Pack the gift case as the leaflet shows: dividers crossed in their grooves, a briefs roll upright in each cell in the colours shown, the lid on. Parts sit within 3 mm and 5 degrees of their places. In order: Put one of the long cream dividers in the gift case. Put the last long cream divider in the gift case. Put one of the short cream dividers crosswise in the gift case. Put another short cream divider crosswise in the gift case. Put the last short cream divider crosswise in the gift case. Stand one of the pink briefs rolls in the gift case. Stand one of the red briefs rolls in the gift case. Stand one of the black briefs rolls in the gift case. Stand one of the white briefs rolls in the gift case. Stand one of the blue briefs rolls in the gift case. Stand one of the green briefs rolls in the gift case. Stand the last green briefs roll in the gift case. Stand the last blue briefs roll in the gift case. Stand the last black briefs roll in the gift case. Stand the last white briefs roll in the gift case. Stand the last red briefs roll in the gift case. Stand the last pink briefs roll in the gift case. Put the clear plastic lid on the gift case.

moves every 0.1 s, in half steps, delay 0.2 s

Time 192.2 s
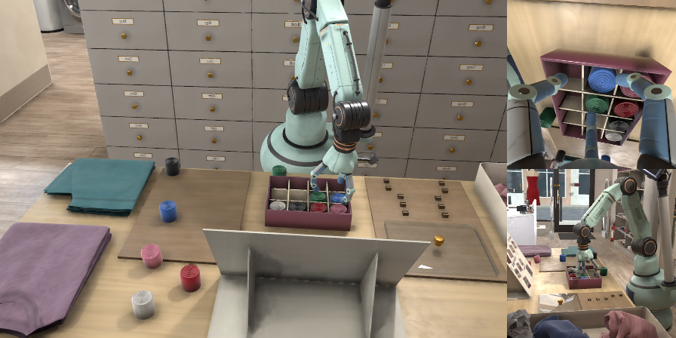C531 R559687528492599514447508416081t500451646i542524646m458524646e549567583

R499500504
R499500504
R499500504
hold
R500500503
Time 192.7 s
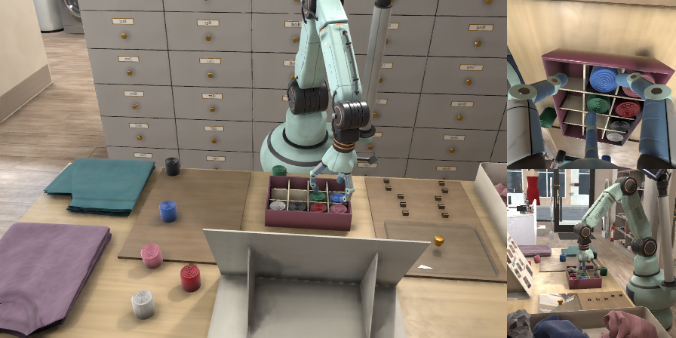C531 R558687529493599514447508416081t500451646i542524646m458524646e549567584

hold
hold
hold
R500496500
R500488500
R500478500
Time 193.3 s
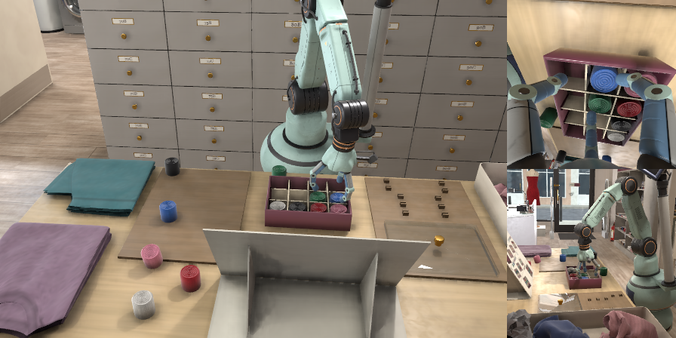C531 R558686529492599514447508416081t500451646i542524646m458524646e549567584

R500472500
R497470503500498500500
R493470507
R487464516499494499500
R481456523497488497500m501500500
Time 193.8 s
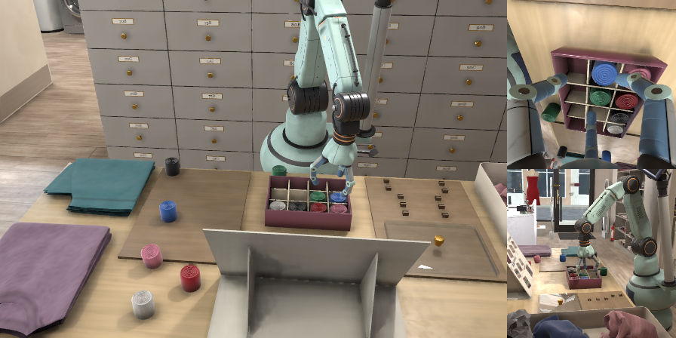C531 R558680530492599513448507415081t500451646i542524646m458524646e548565590

R468448536496484496500t500504500i495497500m505497500
R458448546494480497500t500505500i496497500m504498500
R447454557493476496500t500505500i496497500m504498500
R439458563494472494500i497498500m503498500
R436468566494472494500t500506499i492496499m508495499
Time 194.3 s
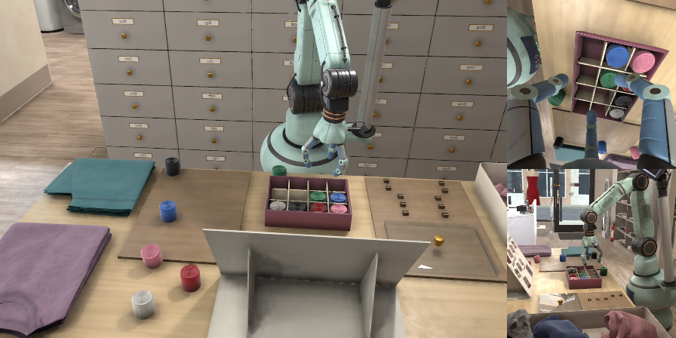C531 R548666541495600507463504407073t500456647i539522646m462522646e545560612

R439476563494474494500t500502500i497499500m502498500
R444482557496478496500i500500501m499500500
R447486552497482497500m497502501
R453490546499488499500t500499500
R458494540500494500500
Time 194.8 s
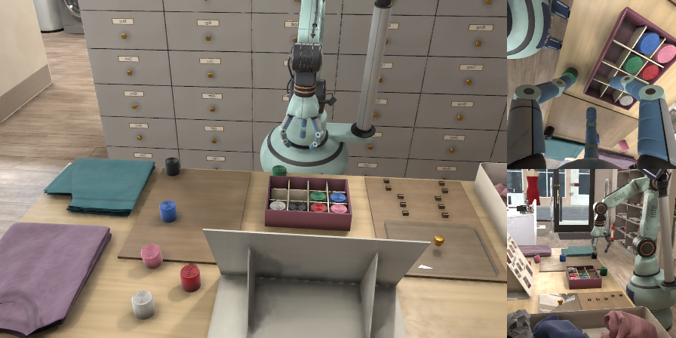C531 R532659557500600500485500401066t500459646i535520647m464520646e554560633

R464498532
R469498526
R476498522
R482500516
R490500507
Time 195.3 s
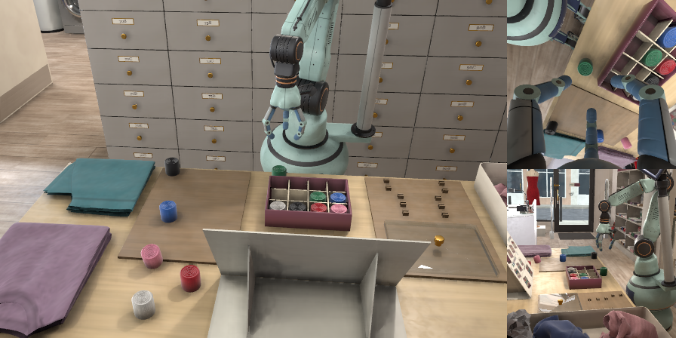C531 R523658566500600499488499401068t500458646i536521647m464521647e563562635

hold
R500500500
hold
hold
R499508501e501508499
R499524501e503522497
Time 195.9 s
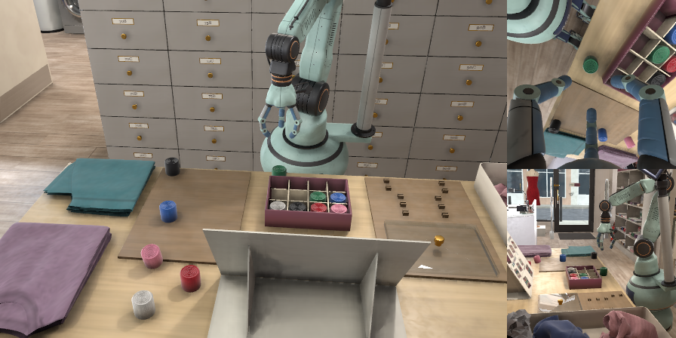C531 R522658567500600500487500401068t500458646i536521647m464521647e564562635

R499538501e501534496
R500548500e498538493
R501548499e498538493
R501542499e503538494
R500538500e504540496
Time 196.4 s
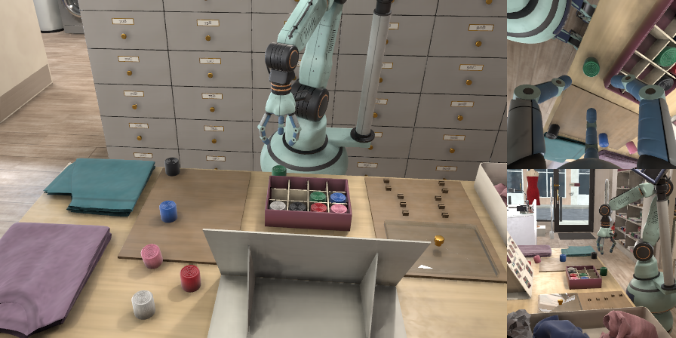C531 R522669567500600500487500401068t500458646i536521647m464521647e564570633

R500536500e506542497
R500536500e507542496
R500536500e508544497
R500536500e510546496
R500530500e514548500
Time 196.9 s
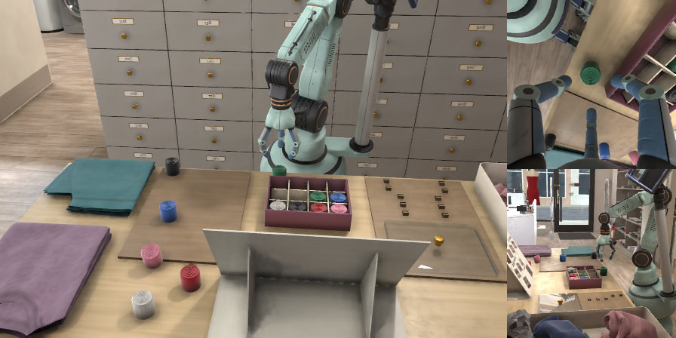C531 R522678567500600500487500401068t500458646i536521647m464521647e566581633

R500516503e514540503
hold
hold
hold
hold
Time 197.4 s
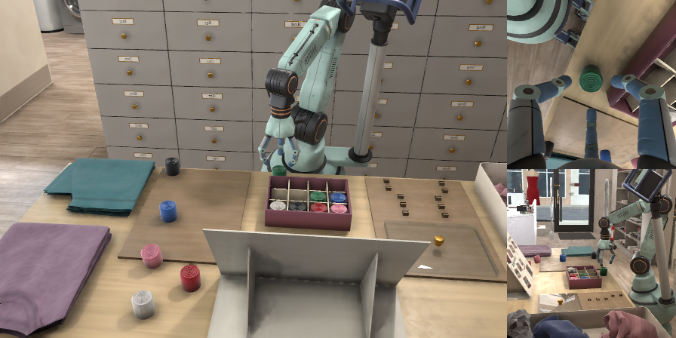C531 R522683567500600500487500401068t500458646i536521647m464521647e569589633

R500502500
R500508500
R499516501
R499524501
R500530503
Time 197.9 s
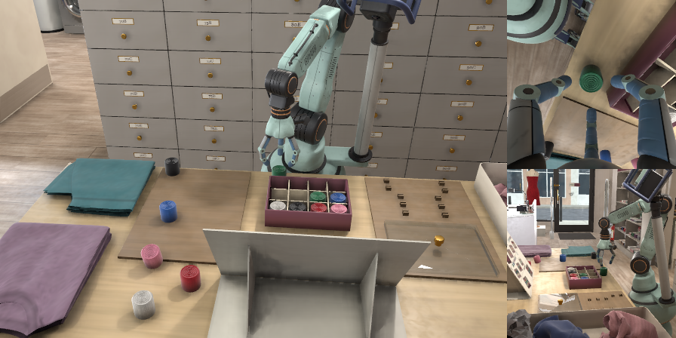C531 R522684567500600500487500401068t500458646i536521647m464521647e568589632

R499530501
R499526501
R500520500
R500516500
R500510500
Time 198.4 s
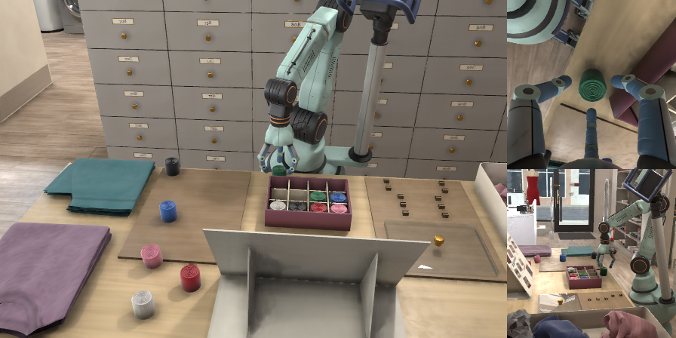C531 R521692567500600500487500401068t500458646i536521647m464521647e566588629

hold
hold
hold
Rt500505500i495497500m505497500
hold
Ri495497500
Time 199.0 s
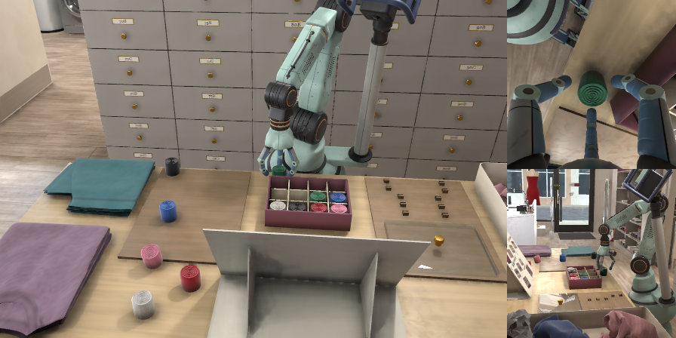C531 R521693567500600500487500401066t500459646i535520647m464521647e566588629

Rt500505500i495497500m505497500
Rt500505500i495497500m505497500
Ri495497500m505497500
Rt500505500i495497500m505497500
Rt500504501i495497500m505497500
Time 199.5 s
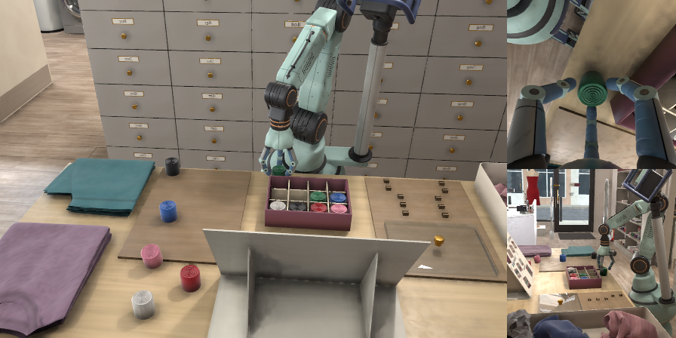C531 R521693567500600500487500401049t500467646i528516647m472516647e566588629

Rt500505500i495497499m505497499
Rt500501500i497499499m503499499
Rt500504498i493496497m507496497
Rt500507497i489494495m511494496
Rt500509497i487493495m512493495
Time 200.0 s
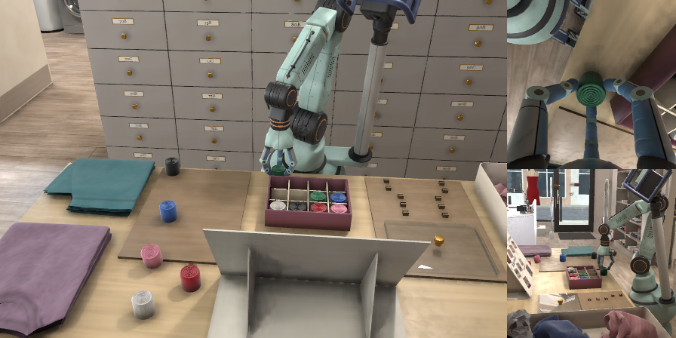C531 R521693567500600500487500401043t500469647i525514647m474515647e566588629

hold
hold
R500488500i488494496
R500474500
R499462501
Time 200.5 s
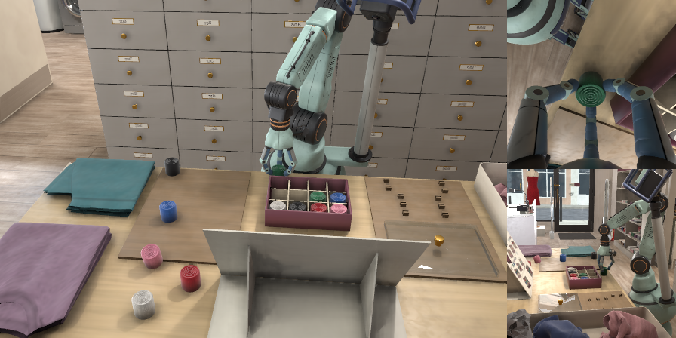C531 R521692567500600500487500401042t500470646i524513647m475514646e566588629

R497452500
R499440499500504500500
R503432494501510499500
R509438470501514499500
R518450442500514500500
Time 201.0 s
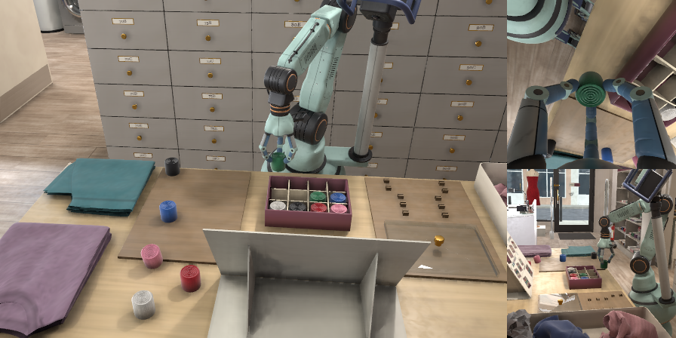C531 R522676566500600500482500402042t500470646i524514647m475514646e571589634

R523468422500516500500
R526480413500516500500
R526492413500514500500
R526498419499514499500
R522502429499512499500
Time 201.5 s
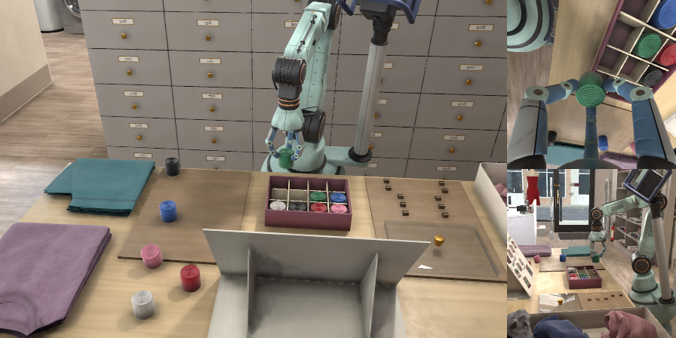C531 R528669545499600501469500405042t500470646i524513647m475514646e555586627

R519506437499508499500
R518514447
R514518457m512495496
R508524469
R505528480
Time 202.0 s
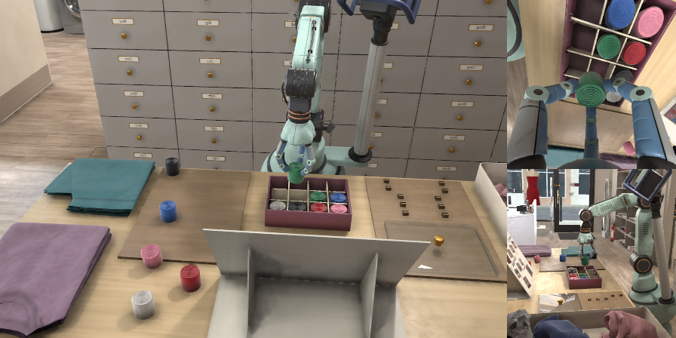C531 R533672530500600501464500407042t500470646i524514647m475514646e548585613

R503528491
R503526497
R501526499
R500528500
R500528500
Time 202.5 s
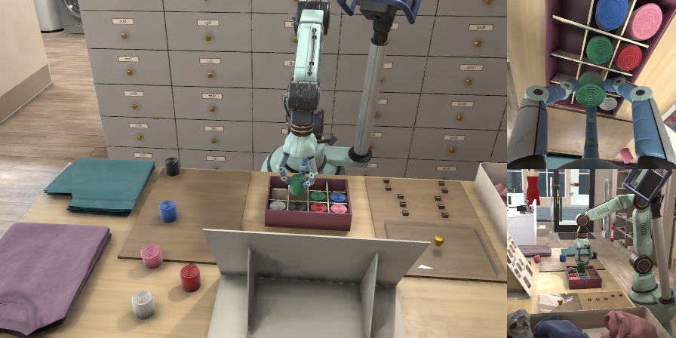C531 R533679528500600500464500407042t500470646i524514647m475514646e547586608

R501528501
R501524501
R499522501
R499518501
R500512500
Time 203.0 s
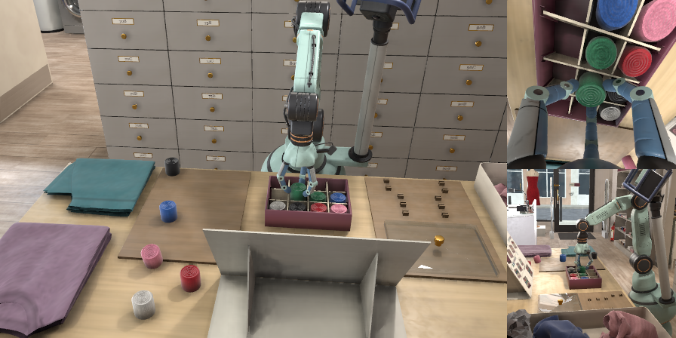C531 R533687528500600500464500407042t500470646i524514647m475514646e547586605

R500508500
hold
R500502500
hold
hold
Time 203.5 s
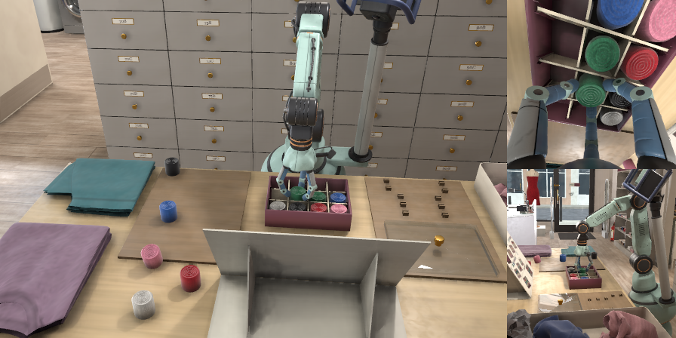C531 R533689528500600500464500407042t500470646i524514647m475514646e546586604

hold
Rt500504498i494497498m506497498
Rt500499500i499500500m501500500
Rt500498500i502501500m498501500
Rt500496500i503502500m496502500
Rt500493500i507505500m494504500
Rt500495500m494504500
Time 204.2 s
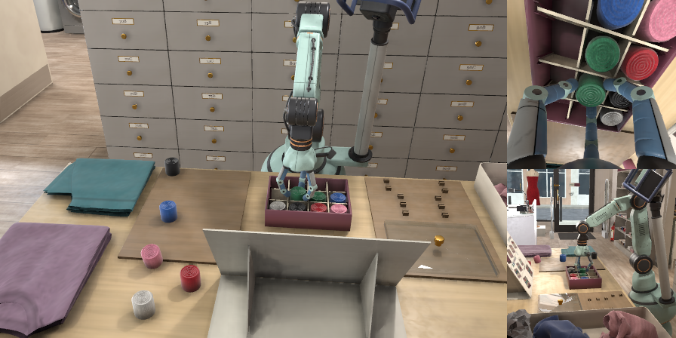C531 R533688528500600500464500407047t500468646i527515647m473515647e546586604

Rm497502500
Ri503502500
R500498500t500497500i506504500m497502500
R500494500i506504500
R500486500t500493500i507504500m493504500
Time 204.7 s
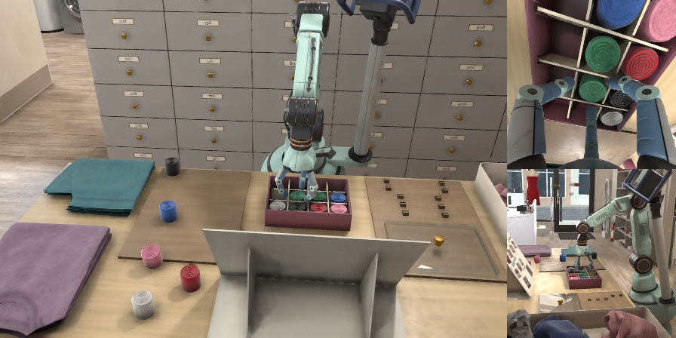C531 R533688528500600500464500407059t500462646i532519647m468519647e546586605

R500480500t500494500
R500482500
hold
R500498500
hold
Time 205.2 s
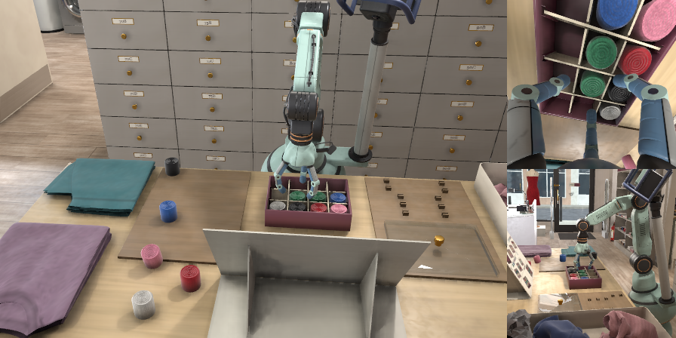C531 R533684528500600500464500407074t500455646i539523647m461523647e547586606

hold
R500496500500504500500
R500492500500506500500
R500494500501512501500
R501496501503518503500t500499500
R500498503504524501500
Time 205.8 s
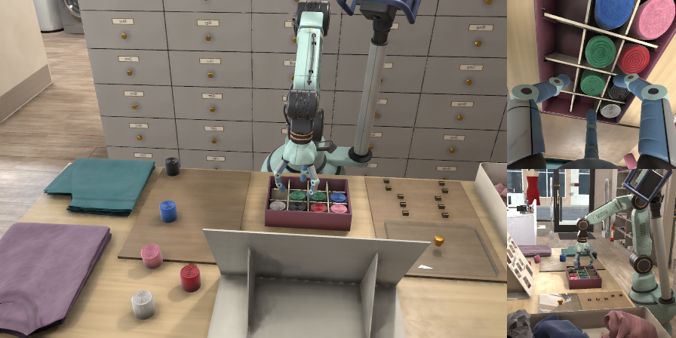C531 R533683528499600500459500409074t500455646i539523647m461523647e547586606

R500500506504528501500t500498500i501501500m499501500
R500500503504530501500t500499500
R501500501504530501500t500499500m498501500
R501500501504530501500i501500500
R501500504504530501500t500499500i501501500
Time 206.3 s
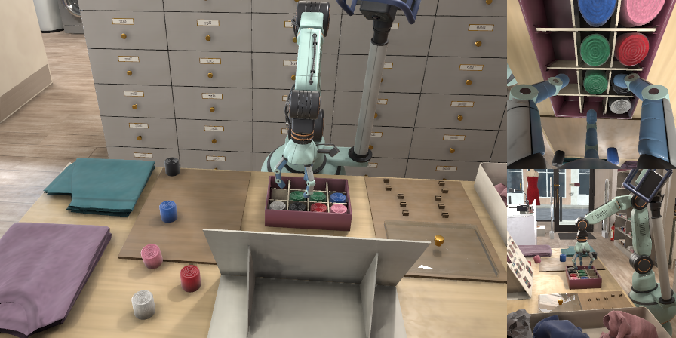C531 R534683529499600505435503424077t500454646i540523647m460523647e546586605

R501500504504528501500
R500500503504528501500t500499500i502501500
R500500503504530501500t500499500
R500500503503530500500t500499500m499501500
R500500503503530500500
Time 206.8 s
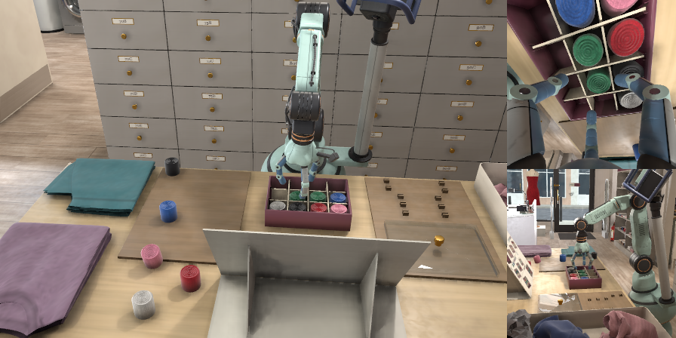C531 R534683530499600509416505446079t500452646i541524647m459524647e546586604

R500500503506528500500
R500500503506528500500
R501502504504528499500
R501502504504526499500
R499502504503522500500
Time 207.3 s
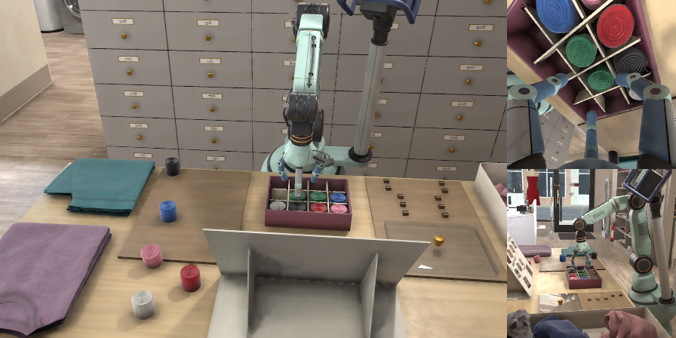C531 R534683531503599513405507468080t500452646i542524647m459524647e546586602

R499500501503520500500
R501500501501516499500
R501504501501510499500
R500506503500506500500
R499510501500504500500
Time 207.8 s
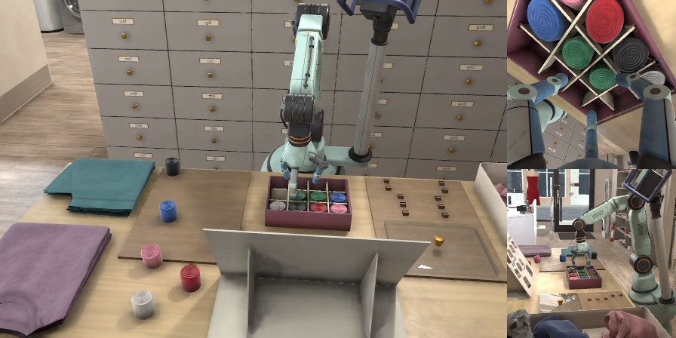C531 R534684532506599514401508485080t500452646i542524647m459524647e546587601

R500512500
R500510500
R500508500
hold
R500504500
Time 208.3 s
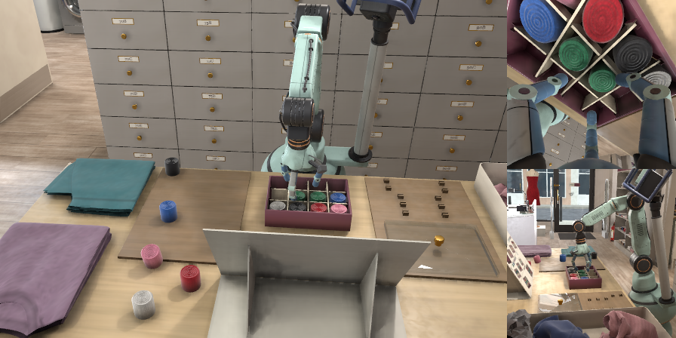C531 R534686532506599514401508487080t500452646i542524647m459524647e546587600

R501502501
R501500504
R501500504
hold
R501500501
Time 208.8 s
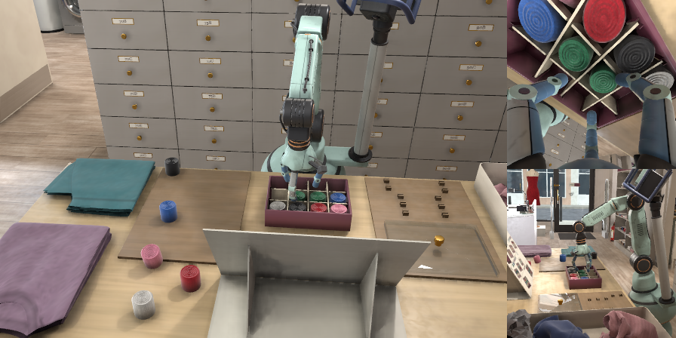C531 R534687533506599514401508487080t500452646i542524647m459524647e546587600

R501500504
R501500504
R501500504
hold
hold
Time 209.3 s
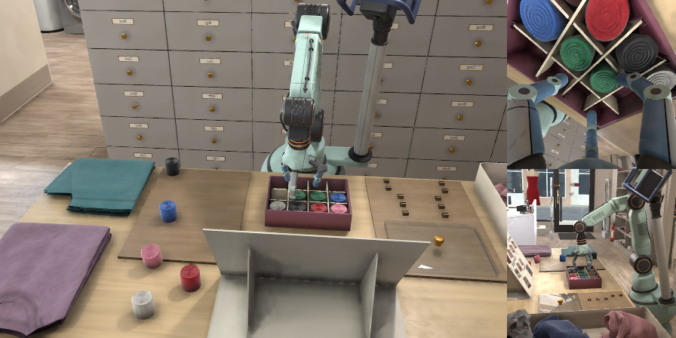C531 R535687534506599514401508487081t500452646i542524647m459524647e546587601

hold
hold
R501494501
R501488501
R500478500
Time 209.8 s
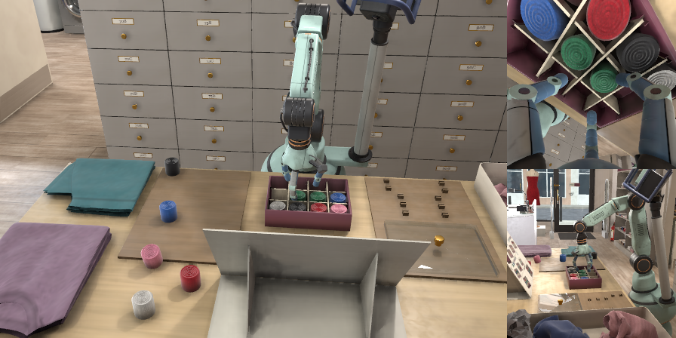C531 R535686534506599514401508487081t500452646i542524647m459524647e546587602

R497470500
R489474500
R479480496
R467484493
R456484491499502501500
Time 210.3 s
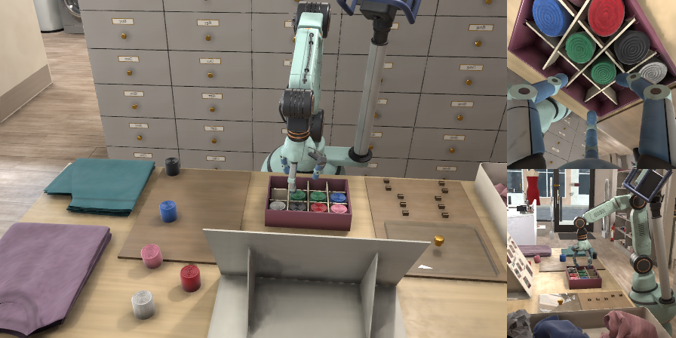C531 R532679533506599514401508487081t500452646i542524647m459524647e547586604

R438484490499504501500
R423484487497504503500t500501500i499499500m501499500
R415488484497504503500t500504500i494497500m505496500
R409490484494506503500t500503500i497498500m502498500
R408494483494506503500t500503500i496498500m504498500
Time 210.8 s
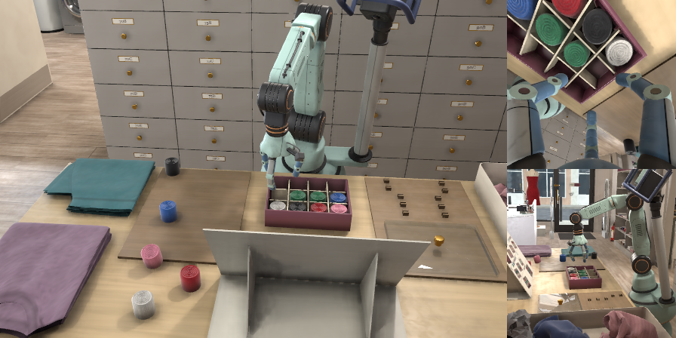C531 R512675530506599511401507490075t500454646i540523647m461522647e546587598

R406496482496506504500t500502500i499499500m501500500
R405498480494506506500t500503500i495497499m505497499
R405498480494506506500t500500501i499500500m501500500
R405498483494506506500t500504499i495497499m505497499
R406500484496506504500t500501500i501500500m499501500
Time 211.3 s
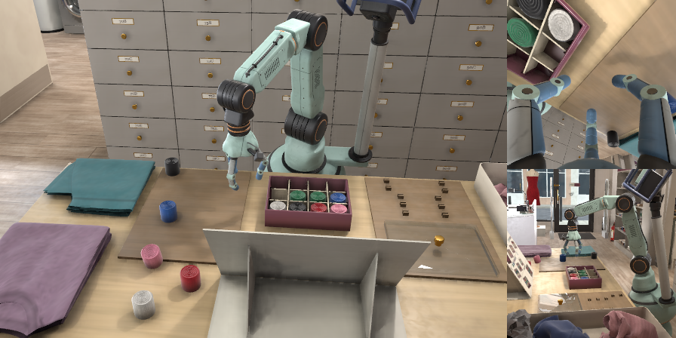C531 R489674525504600507400504495068t500457647i536521646m464521646e538591587

R405504483494506503500
R404506482493506504500
R405506483496506504500
R408506486496506504500
R411506486
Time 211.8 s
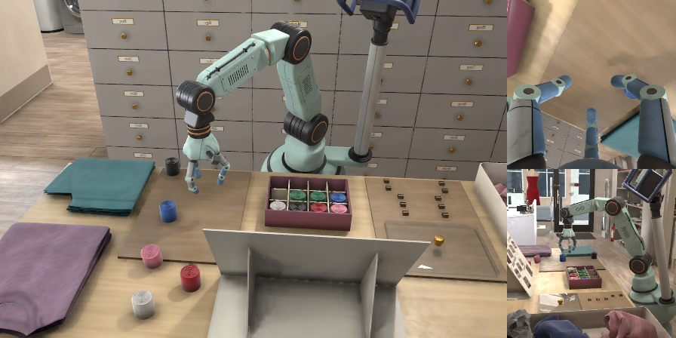C531 R460675520502600502400502502068t500458647i536521646m464521646e524597578

R418508487497502503500
R433520488
R450532491
R474542495
R491546497
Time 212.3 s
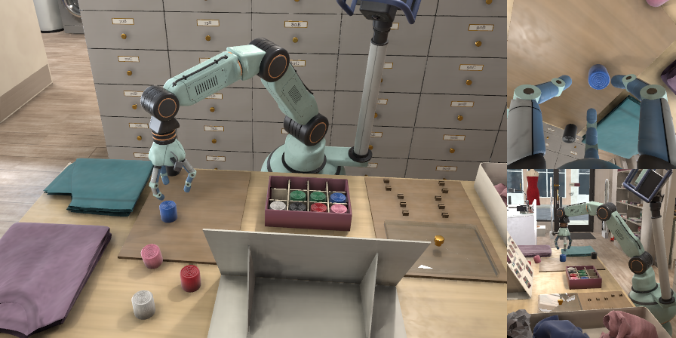C531 R442679517501600500400501503068t500458647i536521646m464521646e509607571

R501544499
R503536500
R500528500
R499522501
hold
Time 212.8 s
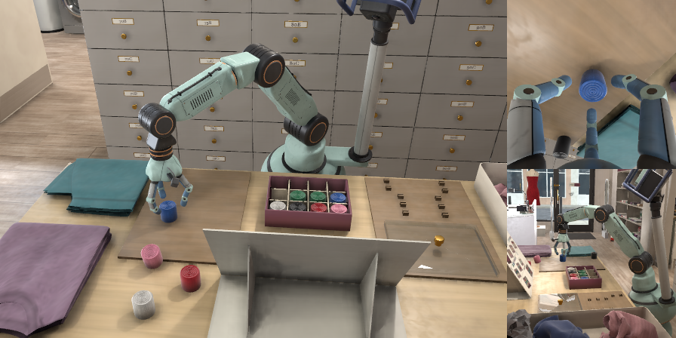C531 R441690517500600500400500503068t500458647i536521646m464521646e508609569

R500504500
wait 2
Rt500505500i496498500m504498500
hold
Rt500505500m504498500
Rt500505500i496498500m504497500
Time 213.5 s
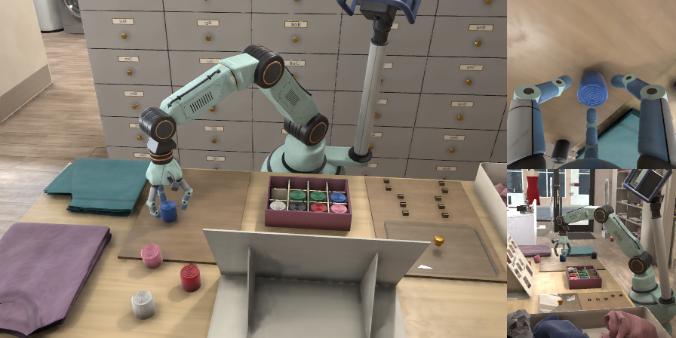C531 R441691517500600500400500503065t500460647i535520646m465521646e507609569

Rt500505500i496498500
Rt500505500i496498500m504498500
Rt500505500i496498500m504498500
Rt500505500i496498500
Rt500505500i496498500m503498500
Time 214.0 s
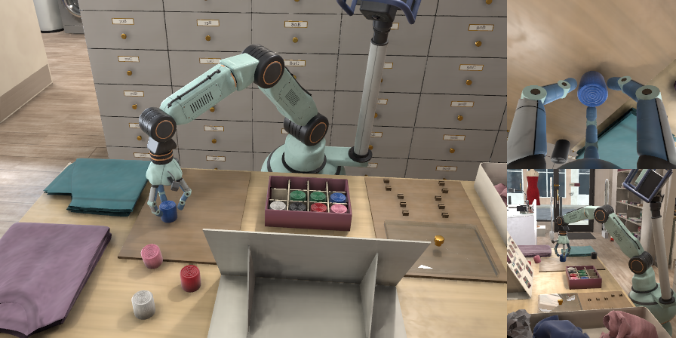C531 R441691517500600500400500503050t500469647i529517646m471517646e507609569

Rt500505500i496498500m503498500
Rt500499500i501500500m503498500
Rt500499500m500499501
Rt500505498i496497498m503498499
Rt500509497i490494497m507496497
Rt500511497i487493496m511494496
R500498500
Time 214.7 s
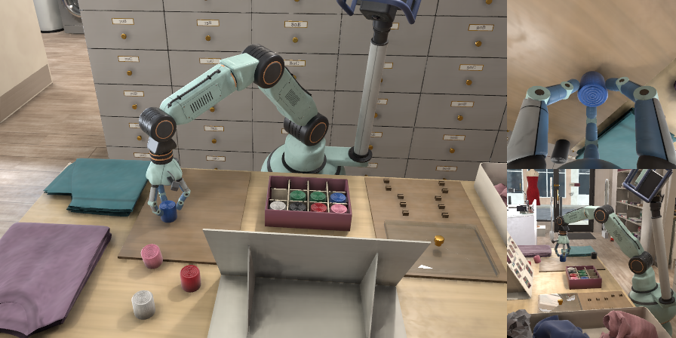C531 R441691517500600500400500503043t500473646i527516646m474515646e507609569

R500488500
R500474500i489493496
R499460501
R499448501
R507438501500502500500
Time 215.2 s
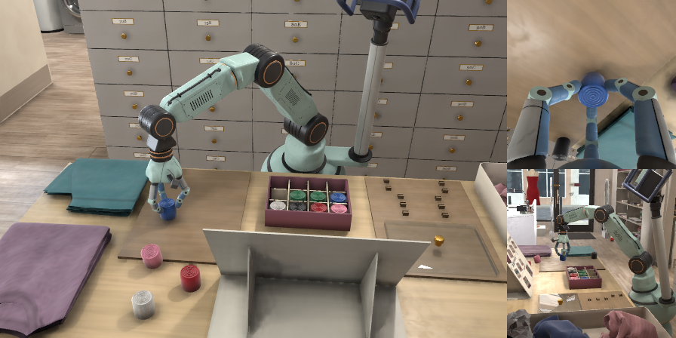C531 R441688517500600500400500503042t500474647i526516646m474515646e508608570

R520434503
R550448509500502500500
R579466513500502500500
R594476516500502500500
R594484516501504499500
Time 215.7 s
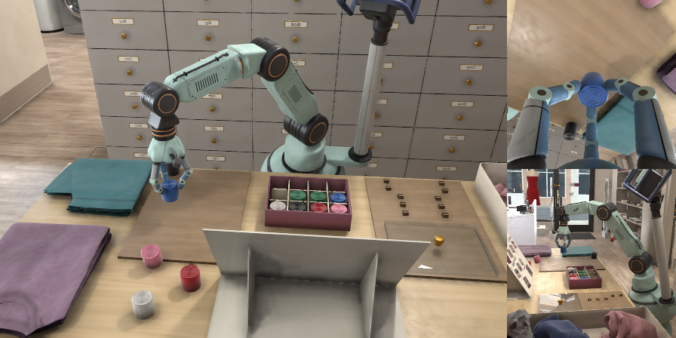C531 R449673518500600500400500505042t500474647i526516646m474515646e517601575

R596492516501504499500
R596496516
R598496517501502499500
R596496516501504499500
R595498514
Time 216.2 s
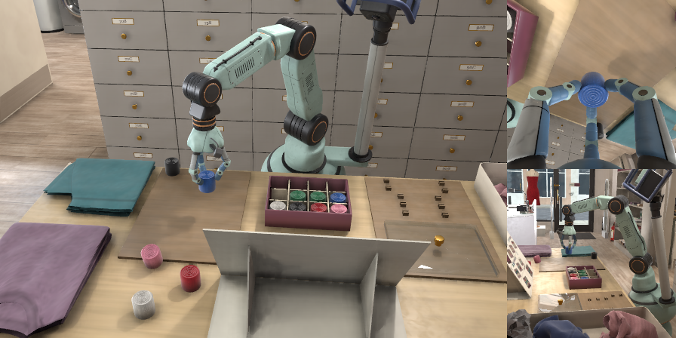C531 R478670523499600500400499508041t500474647i526516646m474515646e536591586

R595500514500504497500
R589502514
R582504516
R577504513500502500500
R569504512
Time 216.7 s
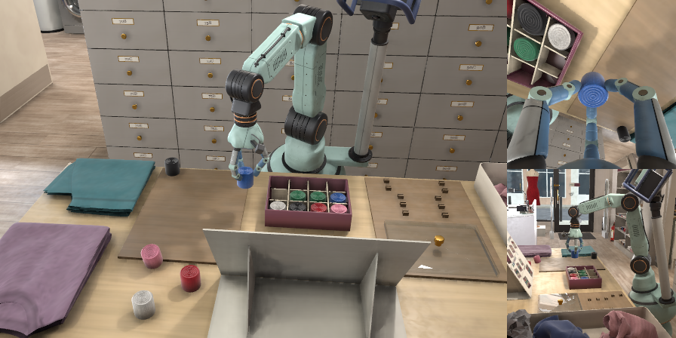C531 R503670527500600500401500510041t500474647i526516646m475515646e547587600

R560510510
R548516508500500497500
R537520505
R526524505
R514524503
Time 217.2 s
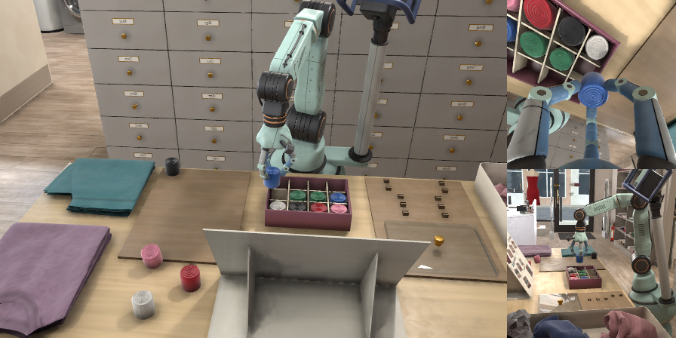C531 R518674530499600500401499511041t500474647i526516646m475515646e549586607

R504524501
R499526499
R499528499
R501528499
R501526499
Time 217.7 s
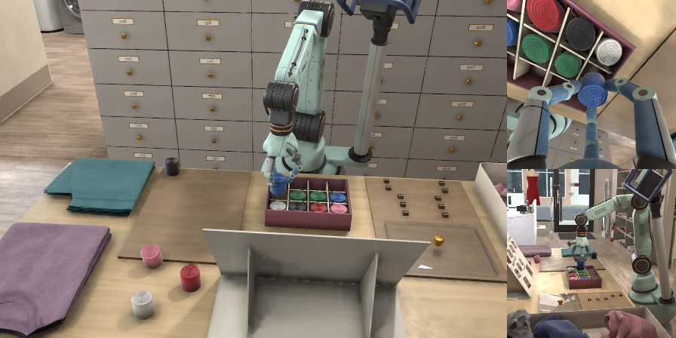C531 R520680530500600500401500511041t500474647i526516646m475515646e548586606

R500522500
R500520500
R500516500
R500512500
R500508500
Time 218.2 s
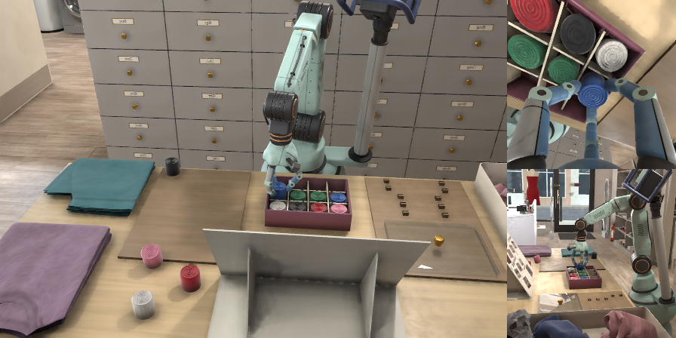C531 R520686530500600500401500511041t500474647i526516646m475515646e547586603

R500506500
hold
hold
Ri488494496m511495497
hold
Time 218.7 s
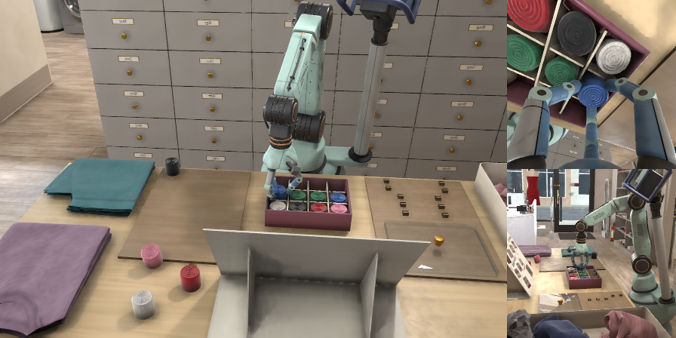C531 R520688530500600500401500511041t500474647i526516646m475515646e547586603

hold
R501500501
hold
R500500503
Rt500506498i491495497m508496497
